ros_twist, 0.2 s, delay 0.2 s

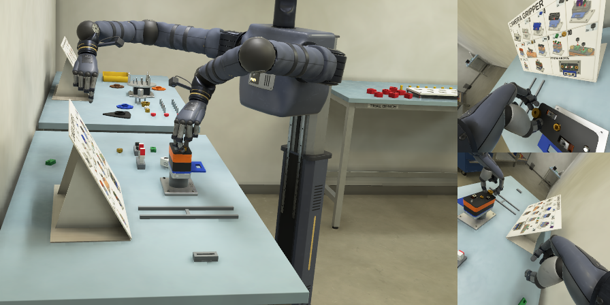R 579 -289 1088, 0 0 -100, 45 89 0, 10, tips 16 29 125, 15 65 125, 7 44 74, -10 40 66, -21 39 60. L 439 38 999, 0 0 -100, -86 -51 0, 25, tips 15 -26 125, 24 -67 126, 6 -67 126, -10 -40 66, -21 -39 59. Base. Camera 1465 1550 1490, -60 -76 -27, -79 60 8

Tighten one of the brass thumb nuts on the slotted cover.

right_twist: {linear: {x: 0.000, y: 0.000, z: 0.000}, angular: {x: 0.00, y: 0.00, z: 0.00}}
right_gripper: {position: 0.011}
right_thumb: {thumb_x: 0.000, thumb_y: 0.000, thumb_z: 0.000}
right_index: {index_x: 0.000, index_y: 0.000, index_z: 0.000}
right_middle: {middle_x: 0.000, middle_y: 0.000, middle_z: 0.000}
right_ring: {ring_x: 0.000, ring_y: 0.000, ring_z: 0.000}
right_little: {little_x: 0.000, little_y: 0.000, little_z: 0.000}
left_twist: {linear: {x: 0.000, y: 0.000, z: 0.000}, angular: {x: 0.00, y: 0.00, z: 0.00}}
left_gripper: {position: 0.002}
left_thumb: {thumb_x: 0.000, thumb_y: -0.010, thumb_z: 0.000}
left_index: {index_x: 0.000, index_y: 0.015, index_z: 0.000}
left_middle: {middle_x: 0.000, middle_y: 0.010, middle_z: 0.000}
left_ring: {ring_x: 0.000, ring_y: 0.000, ring_z: 0.000}
left_little: {little_x: 0.000, little_y: 0.000, little_z: 0.000}
cmd_vel: {linear: {x: 0.000, y: 0.000}, angular: {z: 0.00}}
